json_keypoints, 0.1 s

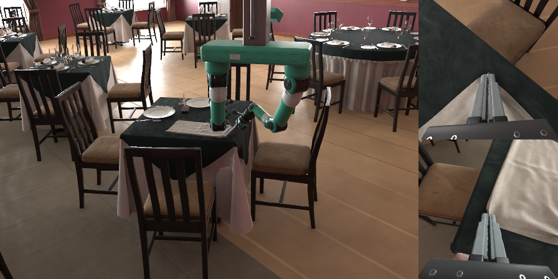R 238 231 761, -15 68 -72, 96 26 5, 2. L 413 248 761, 48 -31 -82, -59 -81 -4, 2. Base. Camera -1861 -416 1757, 85 31 -42, 33 -94 -4
{"right": {"points": [256.2, 149.5, 847.0, 227.9, 228.4, 760.4, 249.0, 234.2, 761.5]}, "left": {"points": [354.9, 284.6, 859.6, 406.2, 238.8, 760.6, 419.1, 256.3, 761.5]}, "base": [0.0, 0.0, 0.000]}

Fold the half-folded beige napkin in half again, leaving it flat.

{"right": {"points": [256.3, 150.1, 845.5, 228.4, 228.6, 758.5, 248.7, 234.1, 759.5]}, "left": {"points": [355.1, 284.6, 857.5, 407.0, 239.8, 758.5, 418.8, 255.9, 759.4]}}
